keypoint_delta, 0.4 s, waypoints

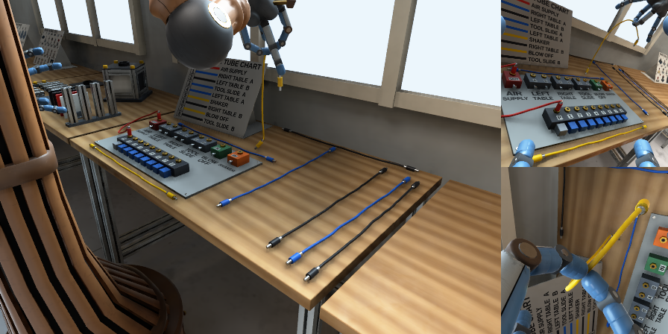R 63 152 1080, 32 90 31, -94 35 -5, 0, tips 0 -9 165, 123 0 175, -1 10 165, -115 0 177. L -663 261 1172, 98 -2 19, 5 -95 -32, 195, tips 0 110 179, 110 0 179, 0 -109 179, -109 0 179. Camera 505, 0 44 90, 100 0 0

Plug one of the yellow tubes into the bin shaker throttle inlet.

R529460497510490513512493510t500507494i506500496m501489493r500500500 L500500500500500500500500500t500501500i500500500m500500500r499500500
